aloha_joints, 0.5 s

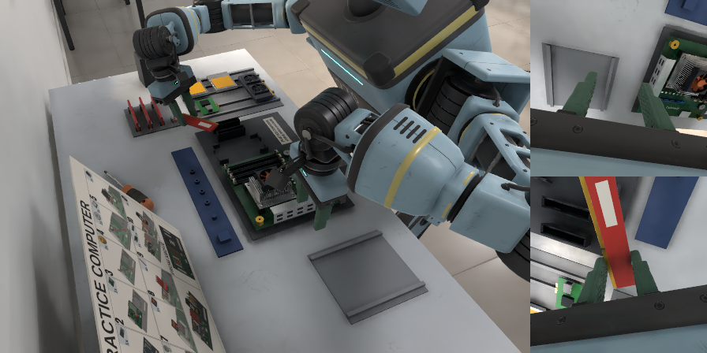R joints 106 50 -71 104 -82 101 -64, 470 -237 83, -22 14 -97, 86 49 -13, 31. L joints 136 68 -89 131 108 -91 65, 377 261 167, 0 -12 -99, 1 -99 12, 55. Torso joints 354. Base. Camera 659 735 732, -29 -69 -66, -92 40 -2
[2.380, 1.181, -1.559, 2.293, 1.878, -1.589, 1.140, 0.50, 1.851, 0.864, -1.234, 1.813, -1.436, 1.767, -1.112, 0.28, 0.354, 0.000, 0.000, 0.000]

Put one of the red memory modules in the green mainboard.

[2.363, 1.109, -1.598, 2.237, 1.897, -1.434, 1.141, 0.46, 1.828, 0.845, -1.212, 1.835, -1.464, 1.673, -1.240, 0.24, 0.357, 0.000, 0.000, 0.000]
